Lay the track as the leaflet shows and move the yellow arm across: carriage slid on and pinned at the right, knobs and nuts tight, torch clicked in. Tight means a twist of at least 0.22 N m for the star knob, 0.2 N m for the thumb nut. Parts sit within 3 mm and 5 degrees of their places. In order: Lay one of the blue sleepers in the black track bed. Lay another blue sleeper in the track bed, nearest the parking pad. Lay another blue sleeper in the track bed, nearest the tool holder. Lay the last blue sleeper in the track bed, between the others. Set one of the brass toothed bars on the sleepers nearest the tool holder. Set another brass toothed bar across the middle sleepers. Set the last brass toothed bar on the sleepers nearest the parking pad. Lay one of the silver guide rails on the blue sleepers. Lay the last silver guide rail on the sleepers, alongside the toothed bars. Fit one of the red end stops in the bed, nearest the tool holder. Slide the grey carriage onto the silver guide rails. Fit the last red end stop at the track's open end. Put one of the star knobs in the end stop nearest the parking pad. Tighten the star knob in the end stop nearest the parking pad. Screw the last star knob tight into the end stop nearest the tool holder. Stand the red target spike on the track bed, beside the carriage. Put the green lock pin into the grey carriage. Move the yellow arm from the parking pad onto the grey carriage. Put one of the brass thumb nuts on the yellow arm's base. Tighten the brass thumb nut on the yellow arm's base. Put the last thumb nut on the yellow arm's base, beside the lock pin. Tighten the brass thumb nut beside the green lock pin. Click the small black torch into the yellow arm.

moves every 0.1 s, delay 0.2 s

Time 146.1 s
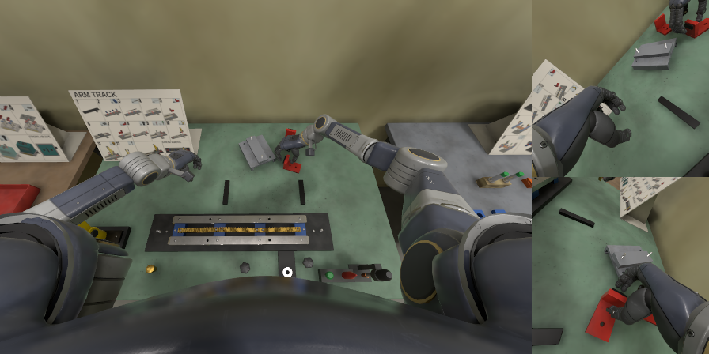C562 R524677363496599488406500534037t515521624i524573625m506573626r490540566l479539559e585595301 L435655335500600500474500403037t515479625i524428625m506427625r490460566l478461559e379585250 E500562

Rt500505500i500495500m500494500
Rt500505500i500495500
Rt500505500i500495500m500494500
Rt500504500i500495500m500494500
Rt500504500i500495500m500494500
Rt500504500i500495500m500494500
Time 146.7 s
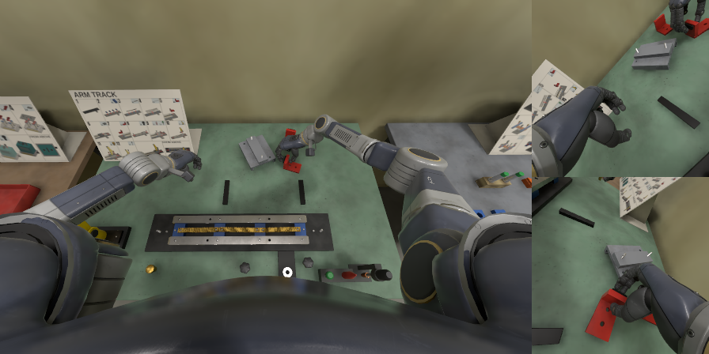C562 R524677363496599488406500534024t515527624i524567625m506566626r490540566l479539559e585595301 L435655335500600500474500403037t515479625i524428625m506427625r490460566l478461559e379585250 E500562

Rt500504500i500495500m500499500
Rt500505500i500495500m500500499
Rt500500499i500494500
Rt500507498i499496499m500494498r500500499
Rt501515495i499493497m500491497r500500497l501501498
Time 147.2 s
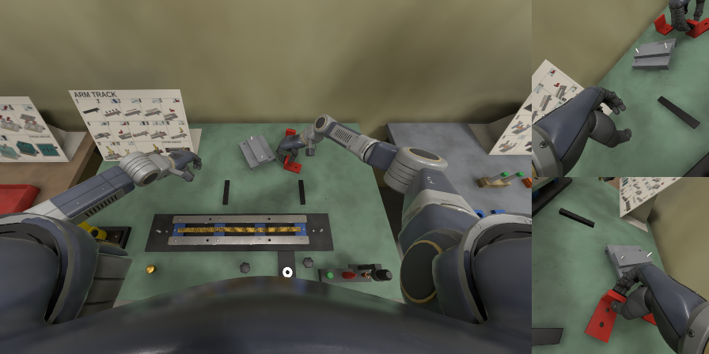C562 R524677364496599488406500534016t515531625i524561626m506562626r490540566l479539559e585595301 L435655335500600500474500403037t515479625i524428625m506427625r490460566l478461559e379585250 E500562

Rt502522493i498492496m500489496
Rr500500497l501500497
Rm499490496r500500497l500500498
R500494499i499491497r500500497l500500498e502495502
R500488499r500500497l500500498e505492502
